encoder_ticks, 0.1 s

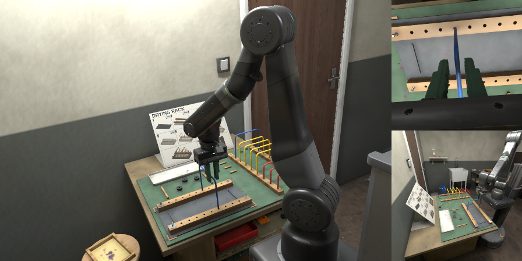R joints -28 22 108 0 50 29, 409 111 164, 0 0 -100, 1 100 0, 20. Torso joints 459. Base. Camera -362 469 690, 86 -35 -37, -41 -91 -10
1730,2298,3276,2044,2618,2374,20,459,0,0,2048

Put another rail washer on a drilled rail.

1730,2298,3276,2044,2617,2374,20,459,0,0,2048
